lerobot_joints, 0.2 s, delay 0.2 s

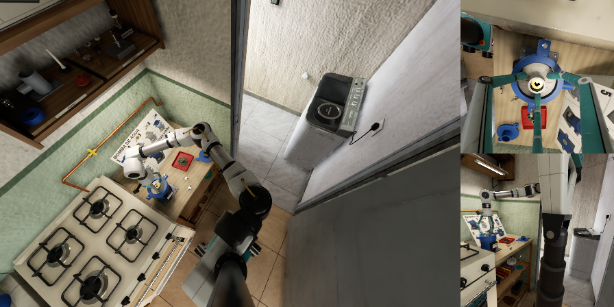R joints 82 22 -98 76 -95 77 -113, 561 -21 941, 0 0 -100, 98 -21 1, 50, tips 0 -32 199, 26 15 199, -27 17 199. Torso joints 480. Base. Camera 17 -55 1985, 28 -36 -89, -78 -62 0
{"j1.pos": 82.3, "j2.pos": 22.5, "j3.pos": -98.3, "j4.pos": 76.2, "j5.pos": -95.1, "j6.pos": 77.4, "j7.pos": -113.1, "grip.pos": 29, "thumb_x.pos": 0.0, "thumb_y.pos": -31.6, "thumb_z.pos": 199.3, "index_x.pos": 26.3, "index_y.pos": 15.3, "index_z.pos": 199.1, "middle_x.pos": -27.1, "middle_y.pos": 16.8, "middle_z.pos": 199.3, "t1.pos": 479.7, "forward.pos": 0.0, "left.pos": 0.0, "turn_left.pos": 0.0}

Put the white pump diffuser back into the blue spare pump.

{"j1.pos": 82.1, "j2.pos": 22.6, "j3.pos": -98.3, "j4.pos": 76.1, "j5.pos": -95.1, "j6.pos": 77.3, "j7.pos": -113.2, "grip.pos": 33, "thumb_x.pos": 0.0, "thumb_y.pos": -33.1, "thumb_z.pos": 199.7, "index_x.pos": 28.8, "index_y.pos": 16.3, "index_z.pos": 199.5, "middle_x.pos": -31.4, "middle_y.pos": 17.7, "middle_z.pos": 199.5, "t1.pos": 479.7, "forward.pos": 0.1, "left.pos": -0.1, "turn_left.pos": 0.0}
